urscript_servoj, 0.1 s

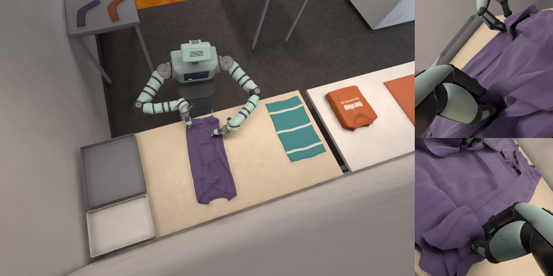R joints 81 61 -66 134 82 -102 112, 460 -109 27, -7 -1 -100, 98 19 -7, 0, tips 15 37 103, 18 50 106, 2 48 105. L joints 84 55 -68 87 135 -56 -36, 577 67 25, 2 -21 -98, -9 97 -21, 0, tips 13 -36 103, 17 -49 105, 3 -46 104. Torso joints 136. Base. Camera 1085 -116 1430, -33 8 -94, 17 98 3
servoj([1.4204, 1.0655, -1.1474, 2.3441, 1.4243, -1.7739, 1.9609]) # right
rq_move(255) # right
set_thumb([0.015, 0.037, 0.103]) # right
set_index([0.018, 0.050, 0.106]) # right
set_middle([0.002, 0.048, 0.105]) # right
servoj([1.4634, 0.9632, -1.1837, 1.5197, 2.3490, -0.9730, -0.6359]) # left
rq_move(255) # left
set_thumb([0.013, -0.036, 0.103]) # left
set_index([0.017, -0.049, 0.105]) # left
set_middle([0.003, -0.046, 0.104]) # left
set_torso([0.136])
set_base([0.000, 0.000, 0.0000])

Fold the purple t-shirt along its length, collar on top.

servoj([1.4200, 1.0660, -1.1473, 2.3446, 1.4234, -1.7736, 1.9609]) # right
rq_move(254) # right
set_thumb([0.018, 0.065, 0.086]) # right
set_index([0.016, 0.024, 0.093]) # right
set_middle([0.004, 0.035, 0.099]) # right
servoj([1.4983, 0.9548, -1.2187, 1.5180, 2.3172, -0.9879, -0.5871]) # left
set_thumb([0.015, -0.052, 0.096]) # left
set_index([0.017, -0.035, 0.100]) # left
set_middle([0.004, -0.043, 0.102]) # left
